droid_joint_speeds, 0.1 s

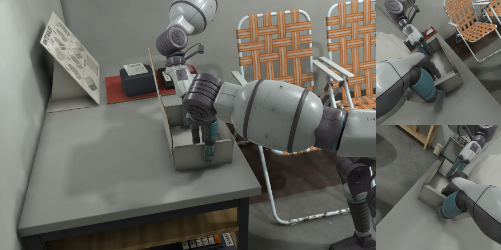R joints 109 43 -110 88 123 -43 -64, 721 -130 826, 0 0 -100, 4 100 0, 3, tips 22 55 153, 30 78 154, 6 78 152. L joints 76 36 -56 86 89 -74 -56, 730 103 845, 0 0 -100, 4 100 0, 42, tips 21 -28 153, 30 -89 155, 6 -91 155. Torso joints 469. Base. Camera 957 1006 1470, -17 -85 -50, -97 23 -6

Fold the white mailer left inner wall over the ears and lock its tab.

[0.00, 0.00, 0.00, 0.00, 0.00, 0.00, 0.00, 1.00, 0.000, 0.000, 0.000, 0.000, 0.000, 0.000, 0.000, 0.000, 0.000, -0.03, 0.02, 0.01, -0.02, 0.00, 0.02, -0.06, 0.76, 0.004, -0.016, 0.003, 0.000, 0.010, 0.000, 0.001, 0.013, -0.005, 0.000, 0.000, 0.000, 0.00]
